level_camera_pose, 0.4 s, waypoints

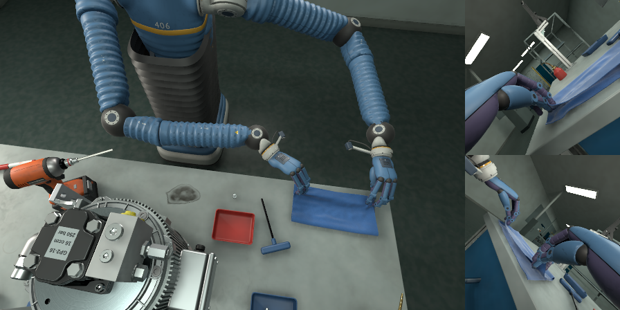R 248 807 301, 48 71 -52, 48 -71 -52, 0, tips 14 37 144, 20 48 143, 5 47 144, -10 43 137. L 477 808 254, -9 72 -68, 10 69 72, 0, tips 13 -41 143, 26 -42 142, 6 -49 144, -11 -43 138. Camera 837, 1 88 47, 100 -1 0
R562702325548571448548429448000t500500500i500500500m500500500r500500500 L619702313491572432510569572000t500500500i500500500m500500500r500500500

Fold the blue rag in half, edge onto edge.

R562702326548571448548429448034t501480500i503517499m501517498r500522500 L619702313491572432510569572033t501524501i497476499m500485497r500479499
